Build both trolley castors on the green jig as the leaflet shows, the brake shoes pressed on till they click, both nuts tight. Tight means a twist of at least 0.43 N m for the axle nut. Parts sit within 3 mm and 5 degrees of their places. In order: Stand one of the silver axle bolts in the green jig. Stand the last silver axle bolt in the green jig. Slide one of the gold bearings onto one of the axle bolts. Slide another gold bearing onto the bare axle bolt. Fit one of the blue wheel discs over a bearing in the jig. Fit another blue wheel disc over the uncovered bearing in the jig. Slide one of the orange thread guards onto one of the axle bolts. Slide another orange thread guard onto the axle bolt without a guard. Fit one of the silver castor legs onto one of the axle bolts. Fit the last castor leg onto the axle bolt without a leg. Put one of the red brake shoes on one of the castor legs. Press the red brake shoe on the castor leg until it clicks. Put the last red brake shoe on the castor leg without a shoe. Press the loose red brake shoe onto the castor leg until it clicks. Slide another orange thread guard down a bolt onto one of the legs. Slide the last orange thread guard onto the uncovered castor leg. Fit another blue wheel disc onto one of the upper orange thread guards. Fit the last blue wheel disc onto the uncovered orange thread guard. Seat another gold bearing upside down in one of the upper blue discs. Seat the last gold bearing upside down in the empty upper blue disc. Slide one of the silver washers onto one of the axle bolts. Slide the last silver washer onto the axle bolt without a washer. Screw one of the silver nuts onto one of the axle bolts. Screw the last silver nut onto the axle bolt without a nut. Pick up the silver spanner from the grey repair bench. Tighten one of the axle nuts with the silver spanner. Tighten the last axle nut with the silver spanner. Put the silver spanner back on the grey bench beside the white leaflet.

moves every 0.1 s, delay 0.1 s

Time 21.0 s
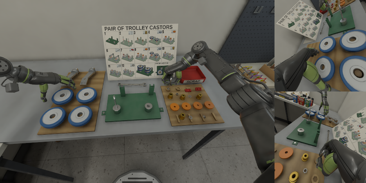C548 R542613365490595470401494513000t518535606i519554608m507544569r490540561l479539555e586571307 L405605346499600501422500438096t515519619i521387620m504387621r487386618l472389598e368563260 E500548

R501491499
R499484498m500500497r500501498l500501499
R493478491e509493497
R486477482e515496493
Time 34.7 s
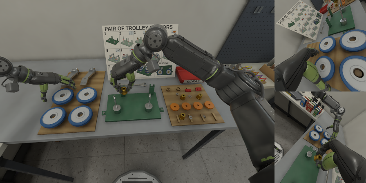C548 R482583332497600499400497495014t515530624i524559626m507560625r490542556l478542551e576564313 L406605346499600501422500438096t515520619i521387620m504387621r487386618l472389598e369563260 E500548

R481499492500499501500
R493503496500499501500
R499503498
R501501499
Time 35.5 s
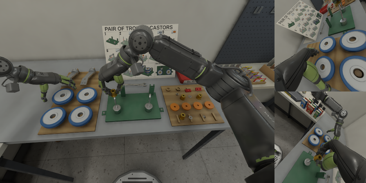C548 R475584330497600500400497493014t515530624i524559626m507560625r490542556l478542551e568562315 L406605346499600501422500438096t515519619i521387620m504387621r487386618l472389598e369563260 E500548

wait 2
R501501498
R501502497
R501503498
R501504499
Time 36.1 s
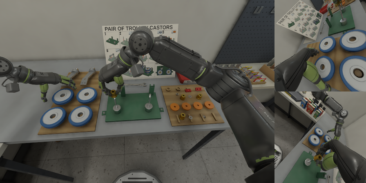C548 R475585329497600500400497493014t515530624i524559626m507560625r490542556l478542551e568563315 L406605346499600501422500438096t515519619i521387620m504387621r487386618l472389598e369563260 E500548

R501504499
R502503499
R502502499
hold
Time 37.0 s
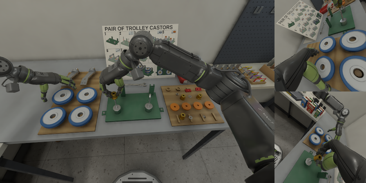C548 R475588329497600500400497493014t515530624i524559626m507560625r490542556l478542551e568565315 L406605346499600501422500438096t515519619i521387620m504387621r487386618l472389598e369563260 E500548

R501526499
R501528499
R501527499
R501521499
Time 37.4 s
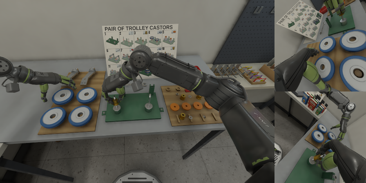C548 R475600329497600500400497493014t515530624i524559626m507560625r490542556l478542551e569572313 L406605346499600501422500438096t515519619i521387620m504387621r487386618l472389598e369563260 E500548

R501513499t502508498i499495498m499495498r500501499
R501506499t501503499i500498499m500498499r500501500
Rt500499500i500501500m500501500r500499500
Rt499497500i500503500m500504500r500499500
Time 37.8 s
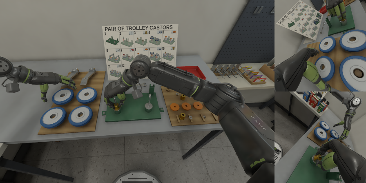C548 R475607329497600500400497493015t516530624i524559625m506560625r490543556l478542551e570575312 L406605346499600501422500438096t515519619i521387620m504387621r487386618l472389598e369563260 E500548

Rt499496500i500505500m500505500
Rt499490500i500513500m500511500r500499504l500499501
Rt500495500i500511500m500509500l501498505
Ri499506500m500505500r500499507l500499504
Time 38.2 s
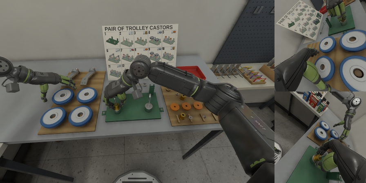C548 R475607329497600500400497493027t515524624i524566625m506567625r490541557l478541552e570575312 L406605346499600501422500438096t515519619i521387620m504387621r487386618l472389598e369563260 E500548

Rl500499502
Rr500500504l500500502
Rr500500502
Rr500500502
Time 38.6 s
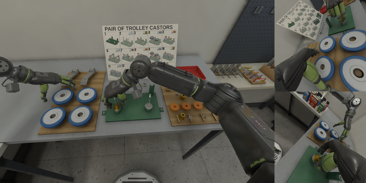C548 R475607329497600500400497493035t515522624i523572625m506572625r490540565l478540556e570575312 L406605346499600501422500438096t515519619i521387620m504387621r487386618l472389598e369563260 E500548

Rl500500502
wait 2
R501488499l501500501
R501477498
R501469498
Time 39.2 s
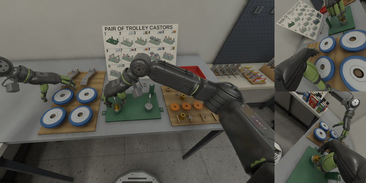C548 R475604329497600500400497493035t515522624i523572625m506572625r490540566l479540559e570575312 L406605346499600501422500438096t515519619i521387620m504387621r487386618l472389598e369563260 E500548

R501466499l500499501
R501465499e496479506
R503468500t500499500i500501500m500501500e498479505
R517476503499501500500
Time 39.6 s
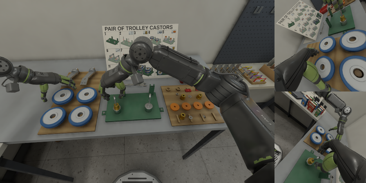C548 R475590329497600500400497493035t515522624i523572625m506572625r490540566l479539560e569567314 L406605346499600501422500438096t515519619i521387620m504387621r487386618l472389598e369563260 E500548

R534486507499502500500
R551495511500503501500
R562501514500504501500
R565503515500504500500
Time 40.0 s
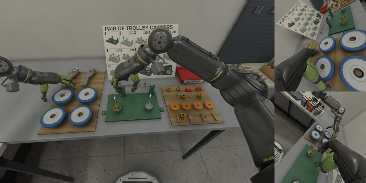C548 R491585333496600500400496497037t515521624i523573625m506573625r490540566l479539560e579564312 L406605346499600501422500438096t515519619i521387620m504387621r487386618l472389598e369563260 E500548

R564504514500503499500
R564503514500503499500e538500477
R564503515500504499500e537497475
R564503515500504500500
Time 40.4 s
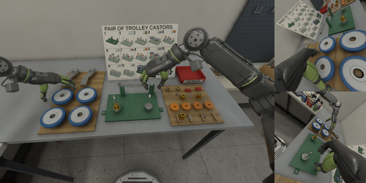C548 R519587340497600500400497502037t515521624i523573625m506573625r490540566l479539560e598566302 L405605346499600501422500438096t515520619i521387620m504387621r487386618l472389598e368563260 E500548

R564505514499503500500
R563510514500503500500
R559519514500504499500
R548533511500503499500
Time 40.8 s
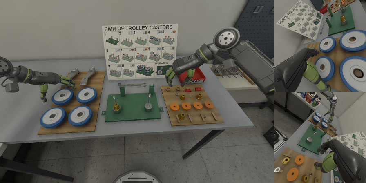C548 R546591347496600500400496508037t515521624i523573625m506573625r490540566l479539560e610567291 L405605346499600501422500438096t515520619i521387620m504387621r487386618l472389598e368563260 E500548

R535543507500502500500
R519539504
R508527501e502506495
R501513499
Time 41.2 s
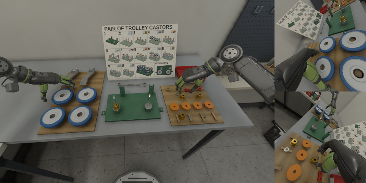C548 R558607350496600500401496510037t515521624i523573625m506573625r490540566l479539560e614572284 L405605346499600501422500438096t515519619i521387620m504387621r487386618l472389598e368563260 E500548

R500503499
hold
hold
hold
R500506499
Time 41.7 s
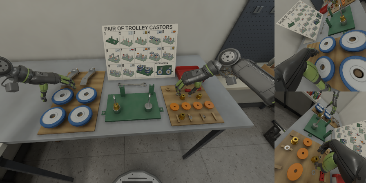C548 R558609350497600500401497510037t515521624i523573625m506573625r490540566l479539560e615572284 L405605346499600501422500438096t515519619i521387620m504387621r487386618l472389598e368563260 E500548

R500512499
R501514499
R501512499
R500507499
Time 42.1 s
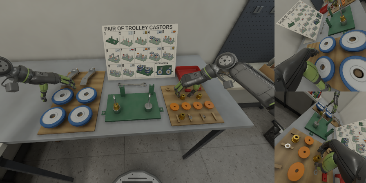C548 R559614350497600500401497510037t515521624i523573625m506573625r490540566l479539560e615574283 L405605346499600501422500438096t515519619i521387620m504387621r487386618l472389598e368563260 E500548

R500502499500500499500
hold
R500498499500500500500t500505500i500495500m500495500
hold
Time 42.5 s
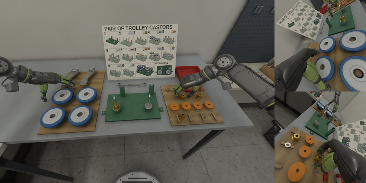C548 R558615350498600500401498510037t515521624i523573625m506573625r490540566l479539560e614574283 L405605346499600501422500438096t515520619i521387620m504387621r487386618l472389598e368563260 E500548

R501499499i500495500m500495500
Rt500504500i500495500m500495500
Ri500495500m500495500
Rt500504500i500495500m500495500
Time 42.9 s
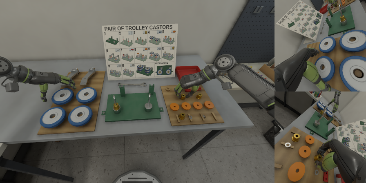C548 R558615350497600500401497510023t515527624i523565626m506566625r490540566l479539560e614574283 L405605346499600501422500438096t515519619i521387620m504387621r487386618l472389598e368563260 E500548

Rt500504500i500494500m500495500
Rt500504500i500494500m500494500
Rt500499500i500494500m500499500
Rt500503499i500498499m500498499l500500499
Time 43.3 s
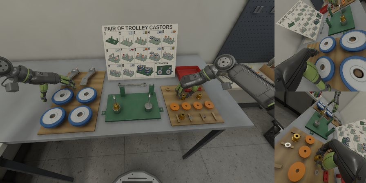C548 R558615350497600500401497511016t515529625i524559626m506561626r490540566l479539560e614574283 L405605346499600501422500438096t515520619i521387620m504387621r487386618l472389598e368563260 E500548

Rt500509498i499498499m500497498r500500498l500501498
Rt501511497m500496498r500500497l501500497
Rt501509498i499497499r500500497l501501497
R499498499t501509498i500496498m500495498r500500497
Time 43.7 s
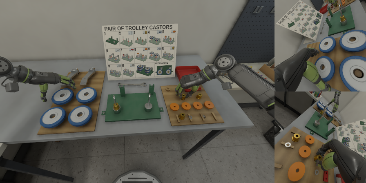C548 R559615350497600500401497510015t515530624i523559626m507561626r490540564l479539557e614574283 L405605346499600501422500438096t515519619i521387620m504387621r487386618l472389598e368563260 E500548

R496491497i500495498r500500497l500500498
R490482495500499500500r500500497l500500498
R475472490500497500500
R460466484500496500500t501510498m499494498r500500497l500501498
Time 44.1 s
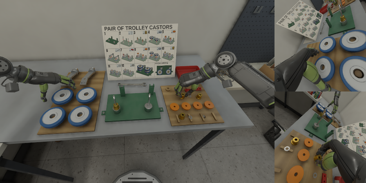C548 R555611348498600500400498510015t515530624i524559625m507561626r490540560l479540555e614573284 L405605346499600501422500438096t515519619i521387620m504387621r487386618l472389598e368563260 E500548

R452462480500495500500t501511497l500501498
R450461480500494500500t501512497i498495499r500501498l500501498e485489521
R449461480500494501500m500493497r500501498l500501498e481487524
R450462480500495501500
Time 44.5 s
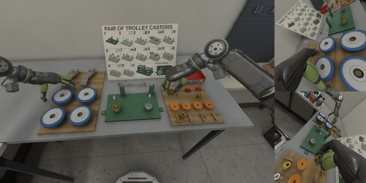C548 R534595341498600500400498501014t515531624i524559626m506561626r490541558l478541552e610570291 L405605346499600501422500438096t515519619i521387620m504387621r487386618l472389598e368563260 E500548

R453464480500495501500i499494498r499501499
R458470482500495500500
R470486487
R483501492500498501500r500502499
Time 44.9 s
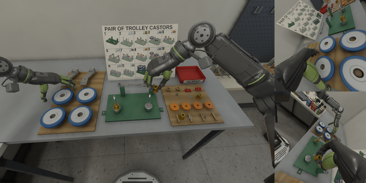C548 R515581333498600500400498494014t515530624i524559626m506561626r490541556l478542551e599565302 L405605346499600501422500438096t515519619i521387620m504387621r487386618l472389598e369563260 E500548

R494506496
R500504498
R502502499
R501501499
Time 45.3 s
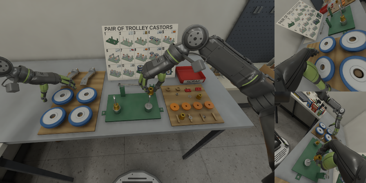C548 R512584332497600499400497493014t515530624i524559626m506561626r490543556l478542551e597566303 L405605346499600501422500438096t515519619i521387620m504387621r487386618l472389598e368563260 E500548

hold
R501500499
hold
hold
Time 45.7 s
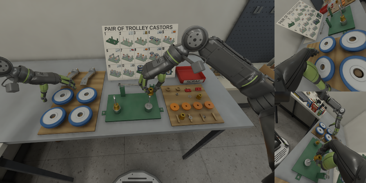C548 R512584332497600499400496493014t515530624i524559626m506561626r490543556l478542551e597566303 L405605346499600501422500438096t515520619i521387620m504387621r487386618l472389598e369563260 E500548

hold
R501500499
R501502499500500499500
R501503499
R500504499
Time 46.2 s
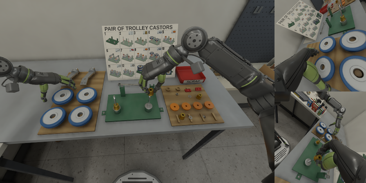C548 R512585332497600499400497493014t515530624i524559626m506561626r490543556l478542551e597566303 L405605346499600501422500438096t515519619i521387620m504387621r487386618l472389598e368563260 E500548

R501504499
R501503499
R501502499
hold
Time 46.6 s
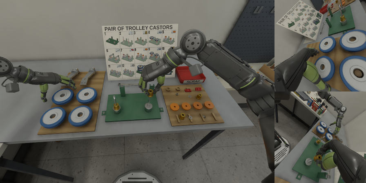C548 R512587332497600499400497493014t515530624i524559626m506561626r490543556l478542551e597567303 L405605346499600501422500438096t515519619i521387620m504387621r487386618l472389598e368563260 E500548

hold
hold
R501507499
R501516499
R501523499
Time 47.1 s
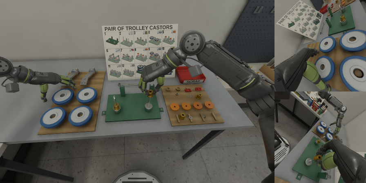C548 R512589332497600499400497493014t515530624i524559626m506561626r490543556l478542551e597568302 L405605346499600501422500438096t515519619i521387620m504387621r487386618l472389598e369563260 E500548

R501526499
R501528499
R501527499e503511494
R502520499e503507495
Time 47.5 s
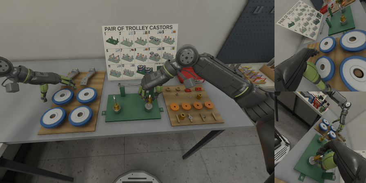C548 R512600332497600499400497493014t515530624i524559626m506561626r490543556l478542551e598574300 L405605346499600501422500438096t515519619i521387620m504387621r487386618l472389598e368563260 E500548

R501513499t501509497i499496498m500495498e502505497
R501506499t500503499i500499499m500498499
Rt500499500i500501500m500501500
Rt500497500i500503500m500503500
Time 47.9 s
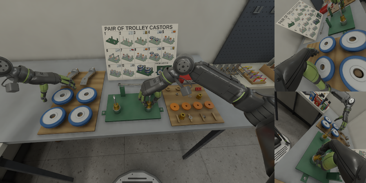C548 R512607332497600499400497493015t515530624i524559625m507561626r490543556l478542551e598576298 L405605346499600501422500438096t515520619i521387620m504387621r487386618l472389598e368563260 E500548

Rt500495500i500505500m500505500
Rt500490500i500513500m500512500r500498504l500498504
Rt500494500i500511500m500509500l500499503
Ri500506500m500505500r500498507l501498506
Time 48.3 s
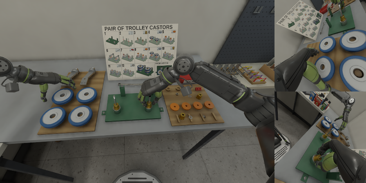C548 R512606332497600499400497493028t515524625i524566625m507568626r490542557l478541552e599576298 L405605346499600501422500438096t515519619i521387620m504387621r487386618l472389598e368563260 E500548

Rt500501500r500500504l501499504
Rr500500504l501499504
Rm500499500
Rr500500502
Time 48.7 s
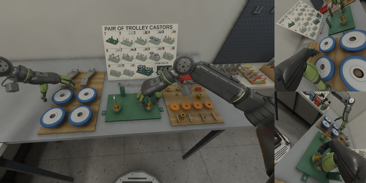C548 R512606332497600499400497493036t515522624i524572625m507573626r490541564l479539558e599576298 L405605346499600501422500438096t515519619i521387620m504387621r487386618l472389598e368563260 E500548

Rl500500501
Rr500499501
hold
R500498499 L501500499
R500489499 L501505500
R501480499 L502512500
R501472499 L502514500500500499500
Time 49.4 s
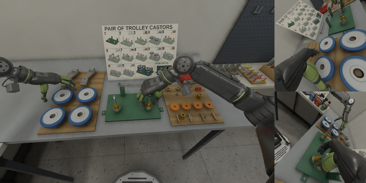C548 R512605332497600499400497493035t515522624i524572625m507572626r490540566l479539560e598575299 L405606346499600501422500438096t515520619i521387620m504387621r487386618l472389598e368563260 E500548

R501469499 L501512500t500495503i500505503m500504503r500506503l500509506
R501468499 L501506499
R502468499500501500500 Lt500495503i500506503m500504503r500506503
R506469499500504500500 Lt500495502i500506503m500505502r500505502l500503502
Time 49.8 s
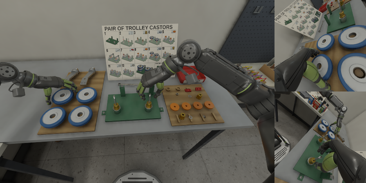C548 R512593332497600499400497493035t515522624i524572625m507572626r490540566l479539560e598570301 L406611346500600501422501438096t515516621i521390622m504389623r487390620l472396602e369565260 E500548

R513474500500508500500t500494500i500505500m500506500 Lt500494502m500506501r500505501l500503501
R526490501500515500500t500489500i500510500m500511500 Lt500495502m500505501r500505500l500503502
R537506501500522500500 Li500498499m500506500r500504500l500505502
R542515502500526500500t500495500 Lt500502499m500506500r500505500l500505502
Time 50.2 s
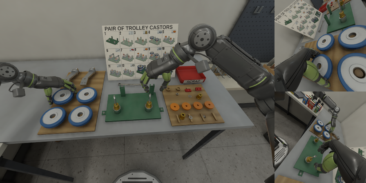C548 R518583332498600500400498506046t515516625i524577625m507578626r490540566l479539560e602565299 L406611346500600501422501438096t515511623i521395625m504396625r487397622l472402605e369565260 E500548

R543519502500527500500e535501462 Lt500499500m500501500r500502500l500498499
R542520502500527500500e533498460 Lt500492502i500502501
R542520502500527500500 Lt500485504i500506502m500501501
R542520502500527500500 Lt500484504i500508503m500504501
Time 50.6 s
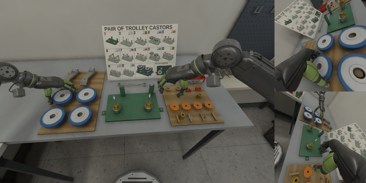C548 R535591333498600501410498544056t515511625i524582625m507583626r490540566l479539560e617566283 L406611346500600501422501438096t515510623i521394624m504398625r488401622l472402605e369565260 E500548

R542521502500527500500 Lt500487503m500506501
R539525502500524500500 Lt500486503i500507502m500508500r500502500l500501500
R533528502500521499500
R520526501501513499500
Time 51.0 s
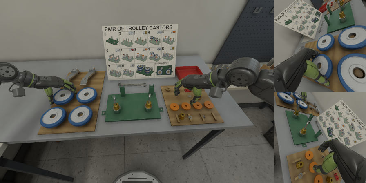C548 R553601335498600501434498575056t515511625i524582625m507583626r490540566l479539560e626564267 L405611347500600501422501438096t515508624i521396625m504397625r487400622l472401605e369565261 E500548

R509521500501506500500 Lr500502500
R503512499
hold
hold
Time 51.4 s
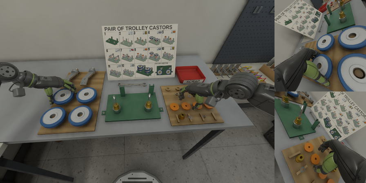C548 R558610335498600502444498583056t515511625i524582625m507583626r490540566l479539560e628565262 L406611347500600501422501438096t515509624i521396625m504398625r487401621l472402605e369565261 E500548

hold
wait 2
R499499500
Lt499485503i499505502
R500499500
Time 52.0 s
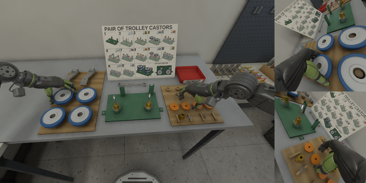C548 R558610335498600502444498583056t515511625i524582625m507583626r490540566l479539560e628565262 L406611347500600501422501438096t515509624i521396625m504398625r487401621l472402605e369565261 E500548

hold
hold
L500492499
L501484499
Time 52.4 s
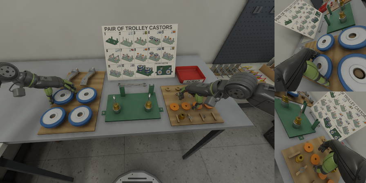C548 R558610335498600502444498583056t515511625i524582625m507583626r490540566l479539560e628565262 L406611346500600501422501438096t515508624i521396625m503398625r487401621l472402605e369565261 E500548

L508476498
L518474495
L535474490500501500500
L550476486500502500500
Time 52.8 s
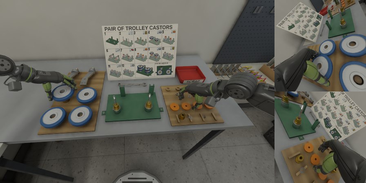C548 R558610335498600502444498583056t515511625i524582625m507583626r490540566l479539560e628565262 L411602345500600501422501438096t515508624i521396625m503398625r487401621l472402605e369563261 E500548

L557477485500503500500
L558478485
L558478485500502500500
L557478484500503500500
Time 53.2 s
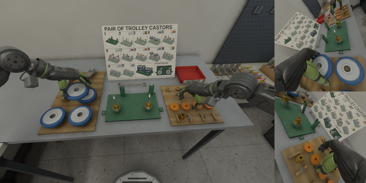C548 R558610335498600502444498583056t515511625i524582625m507583626r490540566l479539560e628565262 L435593339499600501420500440096t515508624i521396625m503398625r487401621l472402605e371564267 E500548

L556478484500503499500
L556478484500502499500t499486503m502506501e522500537
L556480484500502499500e526497539
L553485485e529497538
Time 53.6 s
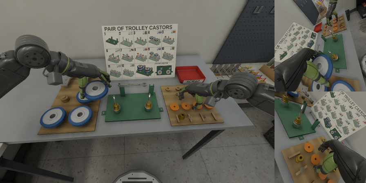C548 R558610335498600502444498583056t515511625i524582625m507583626r490540566l479539560e627565262 L459584333500600501418500443096t514509624i521396625m504398625r487401621l472402605e379566282 E500548

L540502489500501500500
L525516492500501500500
L511513495500501499500
L502504498
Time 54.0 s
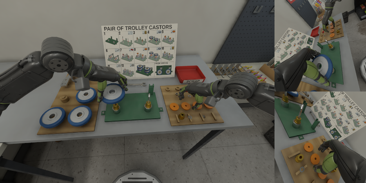C548 R558610335498600502444498583056t515511625i524582625m507583626r490540566l479539560e627565262 L475586329499600501417500445096t514509624i521396625m504398626r487401621l472402605e388567293 E500548

hold
Lt500486503i499504501m500506500r501502501
hold
hold
L498499499
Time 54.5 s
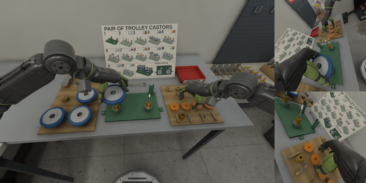C548 R558610335498600502444498583056t515511625i524582625m507583626r490540566l479539560e627565262 L475586329500600501417500445096t514509624i521397625m504398625r488402622l472402605e388568293 E500548

hold
hold
hold
L499516499t501485503r500501500
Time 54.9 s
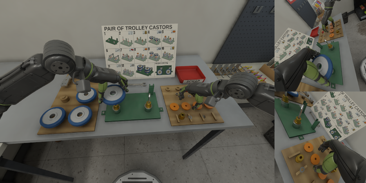C548 R558610335498600502444498583056t515511625i524582625m507583626r490540566l479539560e627565262 L475586329500600501417500445096t514509624i521397625m504398625r488402622l472402605e388568293 E500548

L499531499
L499532499
L499523499
L500513499
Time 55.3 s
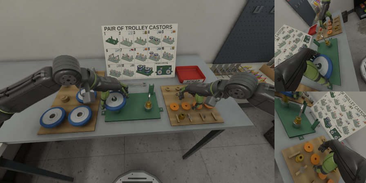C548 R558610335498600502444498583056t515511625i524582625m507583626r490540566l479539560e627565262 L475598329500600501417500445096t515509624i521397625m504398625r487402622l472402605e387573290 E500548

L500506499
L500501499
L499500499
L499500499
